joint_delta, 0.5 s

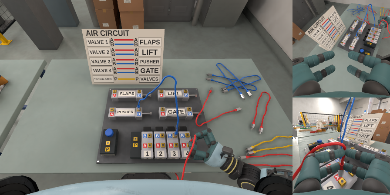R joints 12 82 -90 120 51 51 70, 279 -166 952, 64 77 -6, 77 -64 0, 0, tips 19 0 107, 19 14 108, -19 11 108, -19 -10 109. L joints 59 120 -51 114 149 -66 19, 381 381 1241, 45 -60 -66, -86 -50 -13, 26, tips 19 21 109, 19 -21 109, -19 -21 109, -19 21 109. Torso joints 792. Base. Head 0 57. Camera 121 0 1479, 54 0 -84, 0 -100 0

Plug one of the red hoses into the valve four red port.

R500500500500500500500500t500505495i500489492m500486490r500513490 L500500500500500500500501t500500500i500499500m500500500r500500500 B500500500 E499500
